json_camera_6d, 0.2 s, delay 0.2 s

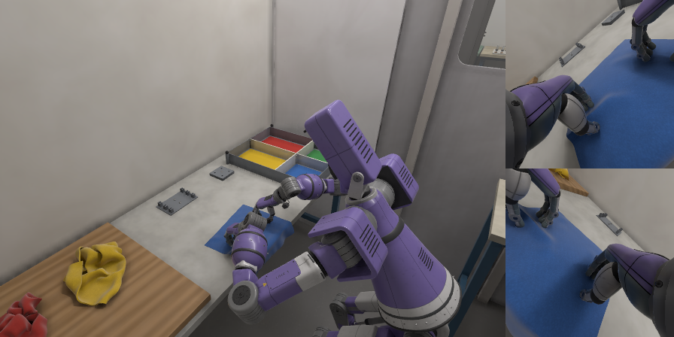R 50 233 1422, -3 85 53, -96 -18 23, 31, tips 16 23 124, 21 69 126, 4 70 125, -13 70 122. L -57 312 1297, -1 83 55, 70 40 -59, 33, tips 15 -21 125, 21 -69 126, 4 -69 125, -12 -70 122. Base. Camera 1760, -2 -85 -52
{"right": {"position": [0.050, 0.233, 1.422], "rotation": [-0.292, 0.503, -0.814, -0.956, -0.179, 0.233], "gripper": 0.031, "thumb": [0.016, 0.023, 0.124], "index": [0.021, 0.069, 0.126], "middle": [0.004, 0.070, 0.125], "ring": [-0.013, 0.070, 0.122]}, "left": {"position": [-0.057, 0.312, 1.297], "rotation": [0.714, -0.379, 0.589, 0.700, 0.400, -0.592], "gripper": 0.033, "thumb": [0.015, -0.021, 0.125], "index": [0.021, -0.069, 0.126], "middle": [0.004, -0.069, 0.125], "ring": [-0.012, -0.070, 0.122]}, "base": [0.000, 0.000, 0.000]}

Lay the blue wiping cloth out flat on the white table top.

{"right": {"position": [0.019, 0.215, 1.456], "rotation": [-0.320, 0.505, -0.802, -0.947, -0.200, 0.252], "gripper": 0.030, "thumb": [0.014, 0.024, 0.124], "index": [0.021, 0.069, 0.125], "middle": [0.004, 0.069, 0.125], "ring": [-0.013, 0.070, 0.122]}, "left": {"position": [-0.092, 0.294, 1.335], "rotation": [0.735, -0.367, 0.569, 0.677, 0.421, -0.603], "gripper": 0.029, "thumb": [0.016, -0.025, 0.124], "index": [0.021, -0.069, 0.126], "middle": [0.004, -0.069, 0.125], "ring": [-0.012, -0.069, 0.122]}, "base": [0.000, 0.000, 0.000]}
